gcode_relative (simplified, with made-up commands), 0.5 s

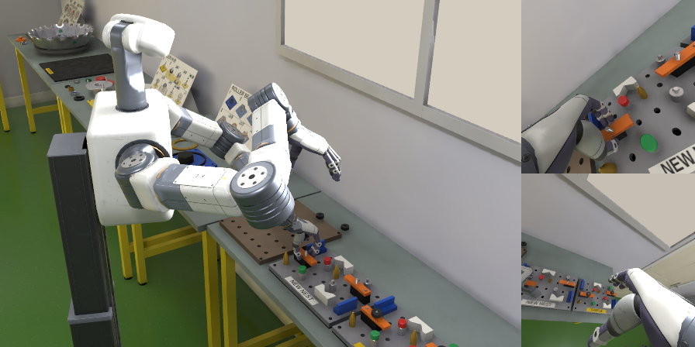R 461 -150 454, 0 0 -100, 100 0 0, 96, tips 15 -12 123, 21 106 124, 4 106 125, -13 107 122, -28 104 102. L 522 113 46, 2 0 -100, -94 -34 -1, 30, tips 15 -24 124, 24 -69 125, 6 -69 125, -10 -41 58, -22 -40 52. Base. Camera 133 -1459 1126, 14 88 -44, 99 -16 -1

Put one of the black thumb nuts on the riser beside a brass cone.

T2 G91 G1 X9.5 Y25.0 Z29.1 A0.0 B0.0 C0.0 S43.9
T2 M100 (thumb) -0.1 4.8 -0.1
T2 M100 (index) 0.0 -5.2 0.0
T2 M100 (middle) 0.0 -7.2 -0.1
T2 M100 (ring) 0.1 -0.5 4.3
T2 M100 (little) -0.1 -0.4 6.0
